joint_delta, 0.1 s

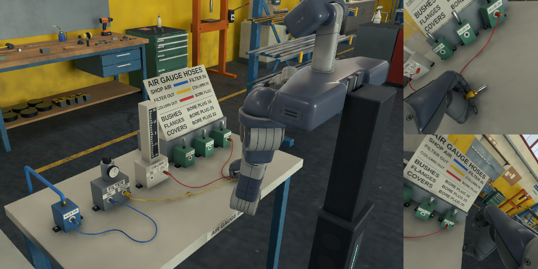R joints 91 87 -91 120 49 -53 52, 470 -360 271, 25 -4 -97, 95 -16 25, 13, tips 18 27 106, 17 66 108, 6 44 74, -10 40 66, -22 39 60. L joints -45 21 -23 73 -26 -78 77, 383 -149 -5, 1 -9 -100, -100 -9 0, 3, tips 17 -34 106, 18 -61 108, 6 -44 75, -10 -40 66, -21 -39 59. Torso joints 682. Base. Camera -368 956 850, 60 -67 -43, -74 -67 1

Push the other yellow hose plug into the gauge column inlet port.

R500500500500500500500501i500500500m500500500r500500500l500500499 L500500500500500500500498t500499500i500503500m500500499r500500500l500500499 B500500500
